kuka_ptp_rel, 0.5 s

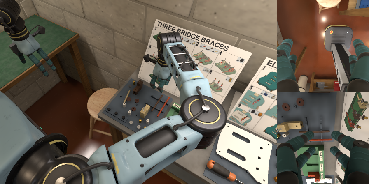R joints 89 37 -95 79 90 -85 44, 552 -196 966, 0 -1 -100, 100 -3 0, 32, tips 19 -24 131, 19 24 131, -19 24 131, -19 -24 131. L joints -7 126 13 140 -62 66 -39, 318 250 1047, 0 0 -100, 0 -100 0, 112, tips 19 66 131, 19 -66 131, -19 -66 131, -19 66 131. Torso joints 730. Base. Camera 93 -344 1553, 51 29 -81, 52 -86 2

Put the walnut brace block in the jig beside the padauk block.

R: PTP_REL {A1 -3.75, A2 -12.09, A3 -0.07, A4 -9.45, A5 -2.03, A6 2.38, A7 2.92}
R: GRIP(32.0)
L: PTP_REL {A1 0.02, A2 0.05, A3 0.09, A4 0.07, A5 0.05, A6 0.00, A7 0.09}
